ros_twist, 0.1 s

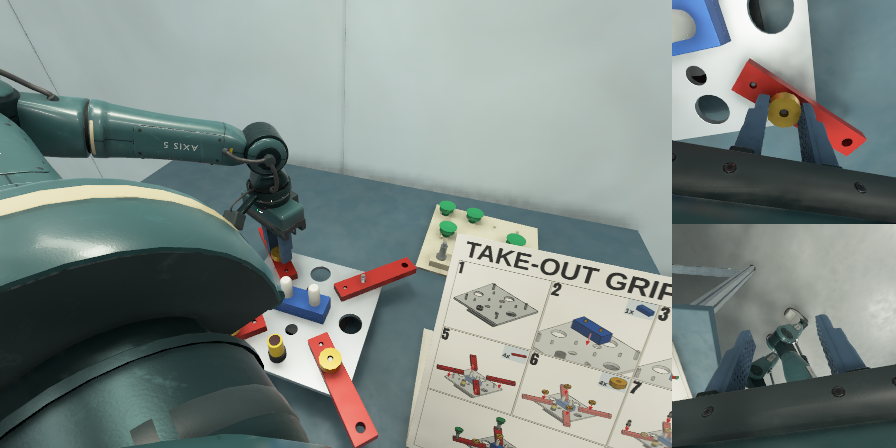R 309 -421 167, 0 0 -100, -68 -73 0, 60. L 285 467 92, 0 0 -100, -11 99 0, 29. Base. Head 50 40. Camera 84 65 524, 49 59 -64, 76 -64 0

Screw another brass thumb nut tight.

right_twist: {linear: {x: 0.000, y: 0.000, z: 0.000}, angular: {x: 0.00, y: 0.00, z: 0.00}}
right_gripper: {position: 0.060}
left_twist: {linear: {x: 0.000, y: 0.000, z: 0.000}, angular: {x: 0.00, y: 0.00, z: 0.00}}
left_gripper: {position: 0.044}
cmd_vel: {linear: {x: 0.000, y: 0.000}, angular: {z: 0.00}}
head: {pan: 0.00, tilt: 0.00}
